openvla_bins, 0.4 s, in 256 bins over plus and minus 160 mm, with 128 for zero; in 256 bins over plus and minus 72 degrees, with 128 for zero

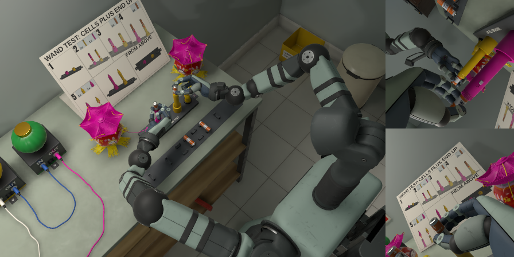R -54 -134 1291, -92 35 -16, -38 -79 48, 13, tips 13 26 105, 20 51 106, 6 51 106, -8 36 48. L -119 -67 1253, -29 -83 48, -96 26 -12, 12, tips 13 -25 105, 20 -50 105, 6 -50 106, -8 -36 48. Base. Camera 2010, -3 -49 -87

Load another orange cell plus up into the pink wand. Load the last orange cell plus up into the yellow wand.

157 124 128 157 118 107 68 128 124 128 128 134 128 128 133 128 128 127 131 142 150 112 109 139 118 73 128 133 128 128 122 128 128 121 128 128 129 132 128 128 128
